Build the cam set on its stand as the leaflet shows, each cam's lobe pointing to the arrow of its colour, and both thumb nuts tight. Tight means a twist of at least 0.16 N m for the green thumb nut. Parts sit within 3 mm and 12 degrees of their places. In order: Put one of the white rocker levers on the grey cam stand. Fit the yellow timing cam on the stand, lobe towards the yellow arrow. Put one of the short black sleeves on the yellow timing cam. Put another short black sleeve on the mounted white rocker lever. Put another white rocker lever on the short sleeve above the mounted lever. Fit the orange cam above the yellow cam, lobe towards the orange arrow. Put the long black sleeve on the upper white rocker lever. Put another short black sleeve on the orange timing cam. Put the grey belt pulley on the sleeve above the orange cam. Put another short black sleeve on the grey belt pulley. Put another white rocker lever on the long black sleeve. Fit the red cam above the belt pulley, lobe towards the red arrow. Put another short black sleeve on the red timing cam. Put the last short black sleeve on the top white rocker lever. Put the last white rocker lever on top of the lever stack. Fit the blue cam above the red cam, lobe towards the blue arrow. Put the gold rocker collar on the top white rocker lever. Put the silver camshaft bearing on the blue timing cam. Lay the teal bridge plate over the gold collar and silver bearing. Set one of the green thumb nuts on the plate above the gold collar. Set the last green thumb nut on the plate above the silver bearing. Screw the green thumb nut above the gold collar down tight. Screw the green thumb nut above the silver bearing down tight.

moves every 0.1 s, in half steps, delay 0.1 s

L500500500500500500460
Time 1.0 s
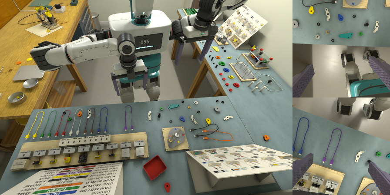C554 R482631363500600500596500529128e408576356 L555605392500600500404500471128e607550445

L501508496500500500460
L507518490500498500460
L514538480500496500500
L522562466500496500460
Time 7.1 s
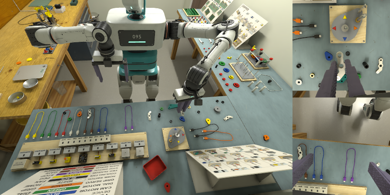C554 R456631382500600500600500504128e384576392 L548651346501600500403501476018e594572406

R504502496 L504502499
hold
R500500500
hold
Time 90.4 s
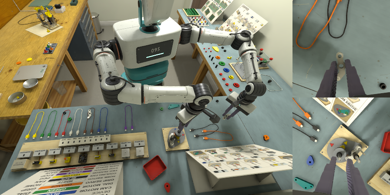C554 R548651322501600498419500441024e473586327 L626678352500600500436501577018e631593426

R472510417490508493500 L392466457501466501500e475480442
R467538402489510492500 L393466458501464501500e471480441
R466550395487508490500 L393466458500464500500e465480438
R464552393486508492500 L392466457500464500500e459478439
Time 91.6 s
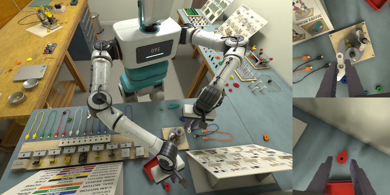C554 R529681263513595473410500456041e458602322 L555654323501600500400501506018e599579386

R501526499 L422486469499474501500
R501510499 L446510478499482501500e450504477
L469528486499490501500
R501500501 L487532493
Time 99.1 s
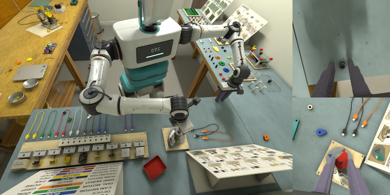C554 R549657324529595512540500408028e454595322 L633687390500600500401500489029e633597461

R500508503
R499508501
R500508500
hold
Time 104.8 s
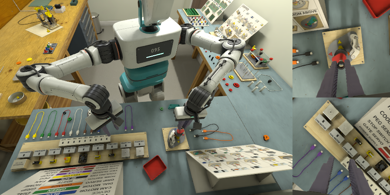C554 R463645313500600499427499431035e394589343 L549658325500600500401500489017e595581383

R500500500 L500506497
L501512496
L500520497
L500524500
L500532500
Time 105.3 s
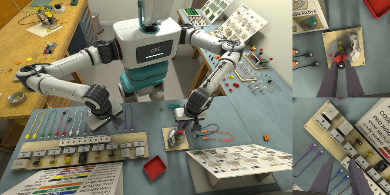C554 R463645313500600499427499431035e394589343 L549660324500600500401500489017e595582382

L500534500
L500530500
L500522500
L500510500
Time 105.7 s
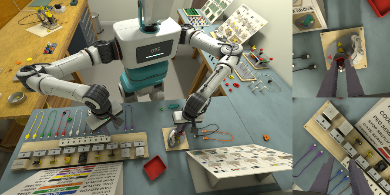C554 R463645313500600499427499431035e394589343 L549667325500600500401500489017e595586382

hold
hold
L500502500500500500510
L500502500500500500507
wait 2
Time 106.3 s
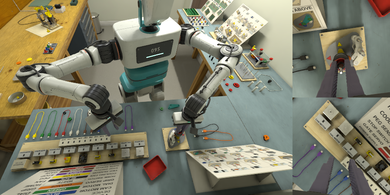C554 R463645313500600499427499431035e394589343 L549668324500600500401500489017e595587382

hold
hold
L500492500
L500478500
L501456499e499472504
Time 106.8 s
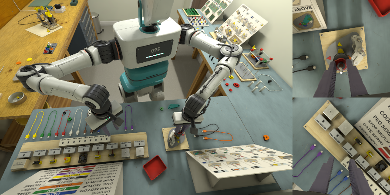C554 R463645313500600499427499431035e394589343 L549668325500600500401500489024e595586382

L500434500e496458507
L500432500
L500448500
L500470500
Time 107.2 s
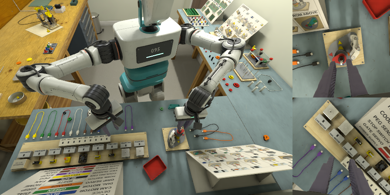C554 R462645313500600499427499431035e394589343 L549656324500600500401500489024e595579383

hold
L500498500
hold
hold
B496500504
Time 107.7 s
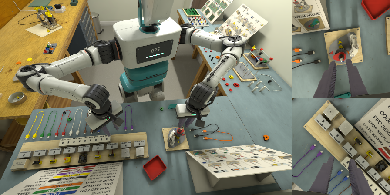C554 R463645313500600499427499431035e394589343 L549652324500600500401500489024e595578384

B486500515
B472499530
L501498504 B459498545
R501498504 B449498556
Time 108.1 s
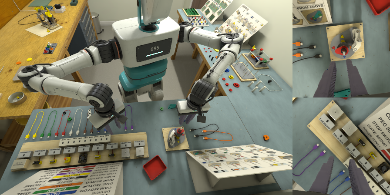C554 R466645317500600500431500428035e396589343 L552652332500600500401500485024e594578394

Re499492501 L500498503 B444497562
L500500503 B443497564
B445497561
B451497554
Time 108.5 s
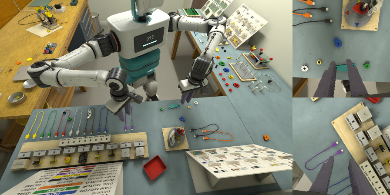C554 R477645335500600499445499416035e403588347 L558652366500600500406500467024e589578434

B462498543
B475499529
R501502496 L501502496 B489500513
R499502496 L500502494 B494500497
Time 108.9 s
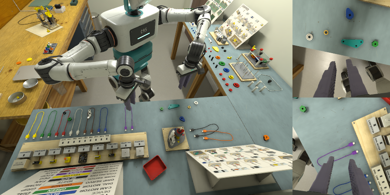C554 R482645349500600499457499410035e408588351 L558652391500600499411500454024e580578462

B489500483
B479501470
L494496503 B468501458
R497498503500502500500 B459502448
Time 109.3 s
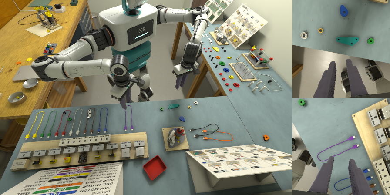C554 R473645352500600500453500412035e398588358 L551652390500600500409500458024e575578461

L497498500 B453502439
B448503432
R499498501 B445504428
B444504427
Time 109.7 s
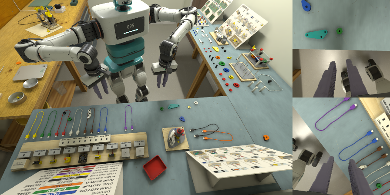C554 R436645369500600500437500422035e365588388 L520652391500600500403500475024e557578456

L500500500 B446504428
R500500500 B448503431
B453503437
B459502445
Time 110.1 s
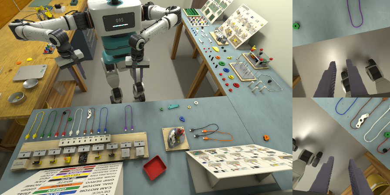C554 R398645398500600500421500438035e333588433 L485652401500600500400500498024e536578456

L503500500 B466502455
R503502497 B474501466
R503502497 B484500479
R503500497 L503502497 B495500491
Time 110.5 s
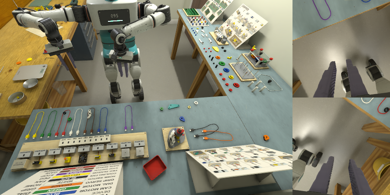C554 R378645421500600499413500450035e318588465 L464651412501600500401501512024e522578459

R504500496 B505500492
B513500482
R499502499 B521499468
B529499456
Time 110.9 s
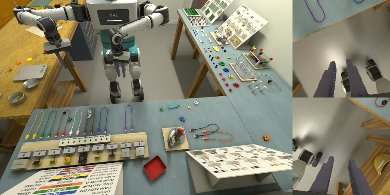C554 R374645422499600499411499454035e316588468 L460652410500600500401500516024e520578455

B536498446
R499502499 B542498438
B545497431
L497500500 B547497428
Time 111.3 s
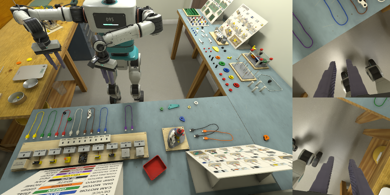C554 R358645419499600500405499469035e308588474 L442652393500600500405500532024e508578427

R499500501 B548496427
B548497428
B545497432
B540497439
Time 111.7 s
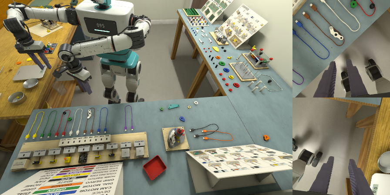C554 R336645418500600500400500491035e300588484 L411652374500600500415500552024e483578393

B534498448
B528499458
R503498500 B520500470
L503500500 B511500483
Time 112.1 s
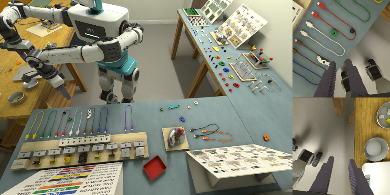C554 R320645421500600500400500507035e295588492 L386652365500600500424500566024e461578372

R501498499
L504498501
hold
hold
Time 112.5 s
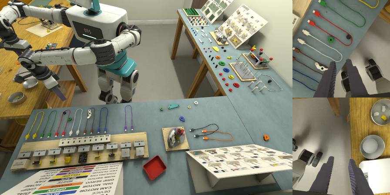C554 R317645422500600500401500510035e294588492 L383652364500600500426500568024e457578368

R500502500 L499500499
hold
hold
L494510500500502500506
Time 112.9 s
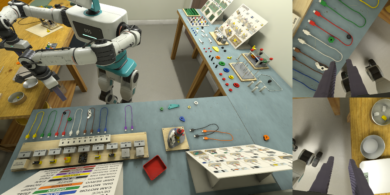C554 R317645422499600500401499510035e294588492 L383652364500600500426500568024e457578368

L486526500500506500500
L476548502500510500500
L465570502500514500500
L453588502500518500500
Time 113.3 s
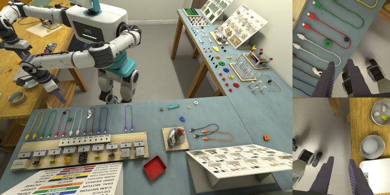C554 R317645422499600500401499510035e294588492 L379660364500600500430500572030e454581368

L449596504500520500500e441554521
L456594502499516501500
L468582502499512501500
L483558500
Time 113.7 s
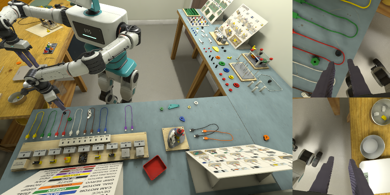C554 R317645422499600500401499510035e294588492 L369680365501600500440500580030e442594372

L494536500499502501500
L499516499
hold
hold
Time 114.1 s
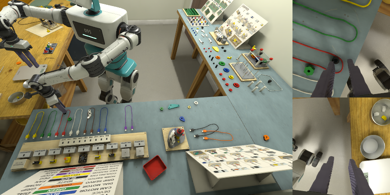C554 R317645422499600500401499510035e294588492 L367687365501600500442500581030e439600374

L500494492
L500490486
L500490483
L500494483
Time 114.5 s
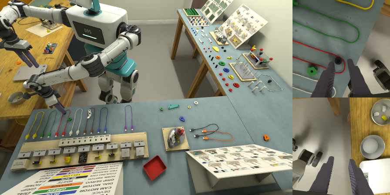C554 R317645422499600500401500510035e294588492 L367685363500600500442500581030e439600374

L497504489
L499514496
hold
L500504500
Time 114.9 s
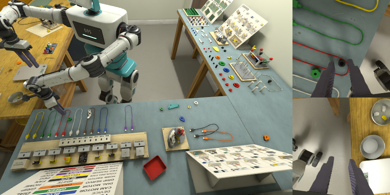C554 R317645422500600500401500510035e294588492 L367687360501600500442500581030e438601374

hold
hold
L500508503
L500516503
L500518503
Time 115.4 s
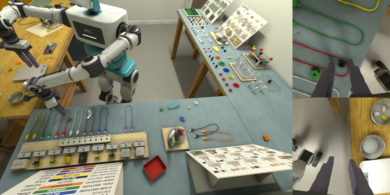C554 R317645422499600500401500510035e294588492 L367688361500600500442500581030e438601374

L500516500
L500510500
hold
hold
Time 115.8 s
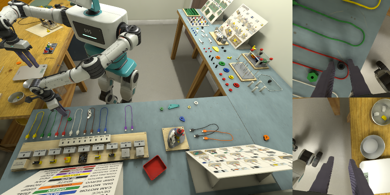C554 R317645422499600500401500510035e294588492 L367691361500600500442500581030e438603375

L500500500500500500470
hold
hold
hold
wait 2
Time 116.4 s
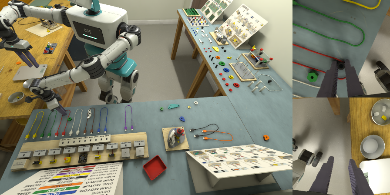C554 R317645422499600500401500510035e294588492 L367691361500600500442500581016e438603375

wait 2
L500488500
L501472499
L514458494e518468487
L531452491500498500500e535460478
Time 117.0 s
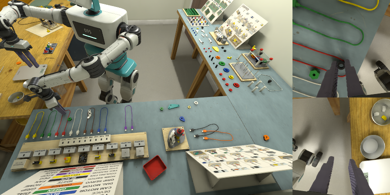C554 R317645422500600500401500510035e294588492 L368687361500600500442501581016e439602374

L559462482501494501500e562464465
L587476473503492500500e587472459
L604480467501490499500e598476461
L610480467501490499500e604474470
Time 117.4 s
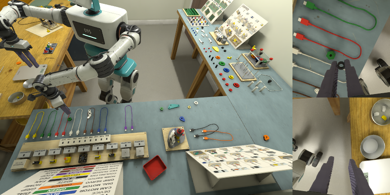C554 R317645422500600500401500510035e294588492 L383679356499600500438500579016e452594367

L611482468501490499500e604478478
L613482467501490499500e602482487
L611482465501490499500e602484495
L611482465501490499500e598486502
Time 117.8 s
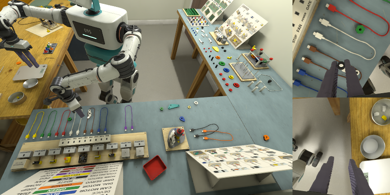C554 R317645422500600500401500510035e294588493 L407675349499600499432500574016e476589362

L611482465500490497500
L611480465500490497500
L613480467501490499500
L611480465501490499500e591496529
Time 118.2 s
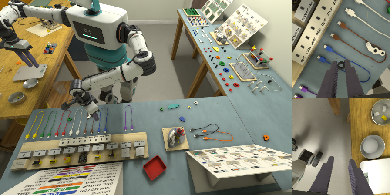C554 R317645422500600500401500510035e294588493 L432670342499600499427500568016e499586365

L611482465501490499500e580494532
L610482467500490497500
L610482467499490499500
L610480464499490499500
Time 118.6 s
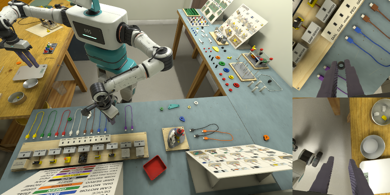C554 R317645422500600500401500510035e294588492 L457666335500600500422500562016e518586372

L611480465501490499500
L610482467501490499500
L608482465499490499500e542504535
L610480464499490499500
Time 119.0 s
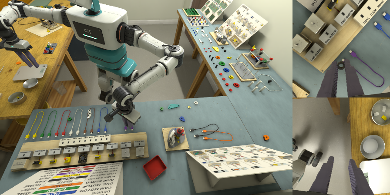C554 R317645422500600500401500510035e294588492 L482662327499600500417499556016e532589381

L610480467500490497500
L610482467500490497500
L611482465499490499500
L610480467500490500500
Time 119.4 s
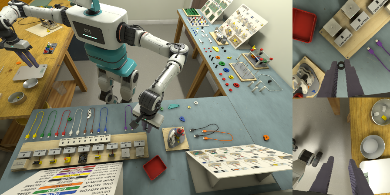C554 R317645422500600500401500510035e294588492 L506658320500600500413500550016e538591387

L607482467500490497500
L600484468500490497500e493488496
L580492474e490488493
L556500479499496499500
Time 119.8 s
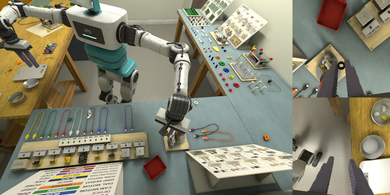C554 R317645422500600500401500510035e294588493 L530654314499600501410499543016e539590388

L531516488
L511522494499498499500
L501516499
hold
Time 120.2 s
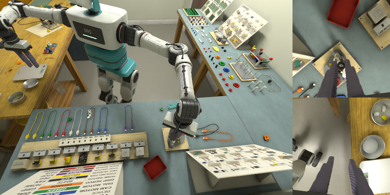C554 R317645422499600500401499510035e294588492 L536657312500600500409500542016e537590387

hold
hold
L506500508
L512502517
L513502521
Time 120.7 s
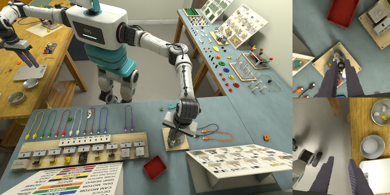C554 R317645422500600500401500510035e294588492 L536657312500600500409500542016e538591387

L512500520
L506500511
L501500504
hold
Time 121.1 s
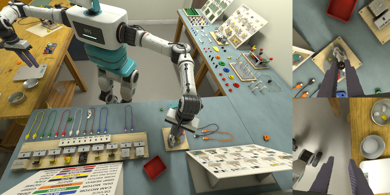C554 R317645422500600500401500510035e294588492 L538658316500600500409500541016e542592391

hold
hold
L500504500
L500510500
L501510501
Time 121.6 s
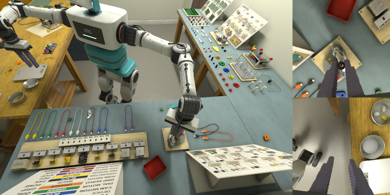C554 R317645422500600500401500510035e294588492 L538658316500600500409500542016e542592391

L501508501
L500506500
hold
hold
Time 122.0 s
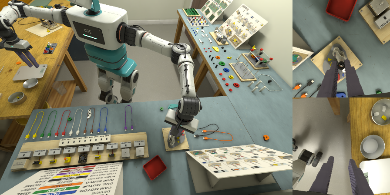C554 R317645422499600500401500510035e294588492 L538660316500600500409500542016e542593391

hold
L500506500
L500516500
L500528500
L500536500
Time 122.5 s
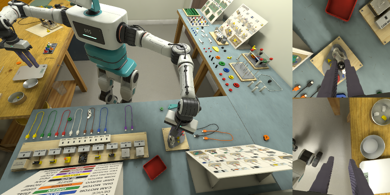C554 R317645422500600500401500510035e294588492 L538662316500600500409500542016e542593391

L500530500
L500520500
L500510500
hold
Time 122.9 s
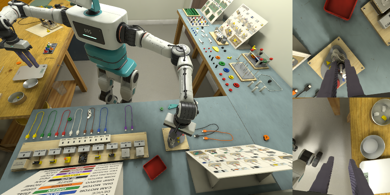C554 R317645422499600500401500510035e294588492 L538668316500600500409500542016e542595391

hold
L500500500500500500510
L500500500500500500507
hold
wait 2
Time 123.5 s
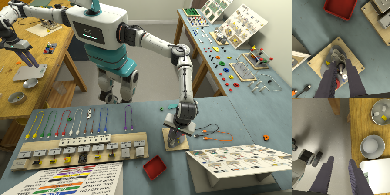C554 R317645422499600500401500510035e294588492 L538668316500600500409500542026e542595391

hold
L500498500
L500486500
L500470500
L500450500
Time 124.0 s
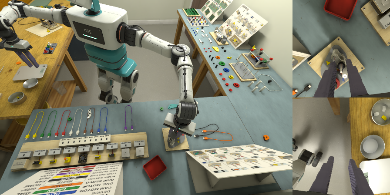C554 R317645422499600500401499510035e294588492 L538667316500600500409500542023e542594391

L497436500500502500504
L486450506501508499500
L469474512501516499500
L447496521500528500500
